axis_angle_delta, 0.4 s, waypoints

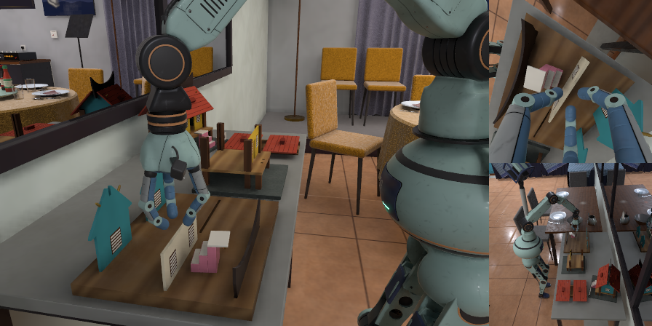R 494 268 101, 0 0 -100, 100 -1 0, 28, tips 0 -22 147, 19 11 146, -19 11 147. Base. Camera 281 782 388, 17 -93 -33, -98 -18 0

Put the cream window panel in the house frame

position: 0.0 -0.1 -4.0; rotation: 0.82 -0.34 0.46 0.1; gripper: 2.7; thumb: 0.0 0.0 0.0; index: -0.1 0.0 0.0; middle: 0.0 0.0 0.0
base: 0.0 0.0 0.0
